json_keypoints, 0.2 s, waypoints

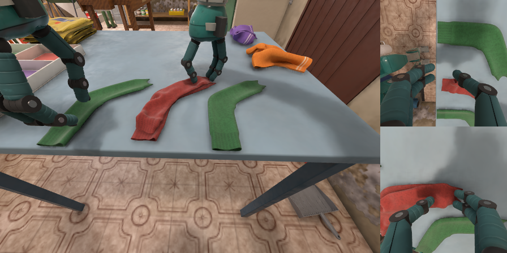R 536 -35 27, -2 5 -100, 50 -86 -5, 37, tips 0 -27 145, 12 29 148, -12 25 146. L 342 174 87, 0 1 -100, 100 -4 0, 34, tips 0 26 146, 12 -25 147, -12 -25 147. Base. Head 0 49. Camera 186 0 215, 66 0 -75, 0 -100 0
{"right": {"points": [538.5, -40.9, 146.9, 521.5, -10.8, 28.5, 549.7, -59.6, 25.5], "thumb": [0.0, -26.7, 145.2], "index": [11.5, 28.6, 148.2], "middle": [-11.5, 25.3, 146.4]}, "left": {"points": [342.3, 173.6, 207.3, 369.0, 173.3, 87.3, 315.0, 175.4, 87.4], "thumb": [0.0, 26.2, 145.6], "index": [11.5, -24.8, 146.9], "middle": [-11.5, -25.0, 146.7]}, "base": [0.0, 0.0, 0.000], "head": [-0.002, 0.852]}

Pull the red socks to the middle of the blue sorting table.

{"right": {"points": [546.7, -53.0, 154.9, 529.4, -22.8, 36.6, 557.7, -71.6, 33.5], "thumb": [0.0, -26.0, 145.6], "index": [11.5, 26.1, 146.7], "middle": [-11.5, 24.8, 146.6]}, "left": {"points": [342.0, 175.2, 206.9, 368.5, 174.3, 86.8, 315.1, 175.8, 86.9], "thumb": [0.0, 26.4, 144.7], "index": [11.5, -24.7, 147.0], "middle": [-11.5, -24.9, 147.0]}, "base": [0.0, 0.1, 0.000]}
